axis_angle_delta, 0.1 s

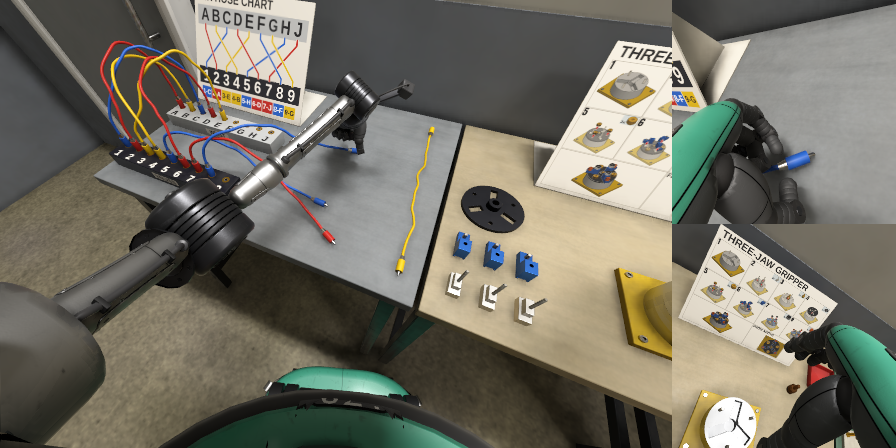R 296 -500 422, 1 0 -100, 86 -51 1, 96, tips 15 -12 123, 21 106 124, 4 106 125, -13 107 122, -28 104 102. L 680 4 44, 4 -13 -99, -94 -34 1, 14, tips 17 -27 106, 17 -67 108, 6 -43 74, -10 -40 66, -22 -39 60. Base. Head 5 48. Camera 127 6 474, 57 6 -82, 8 -100 -1

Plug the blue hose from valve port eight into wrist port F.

right position: 0.0 0.0 0.0
left position: 1.4 0.3 -2.6; rotation: -0.42 -0.38 0.83 1.8; gripper: 1.4; thumb: 0.0 0.1 0.0; index: 0.0 0.0 0.0; middle: 0.0 0.0 0.0; ring: 0.0 0.0 0.0; little: 0.0 0.0 0.0
head: 0.0 -0.1
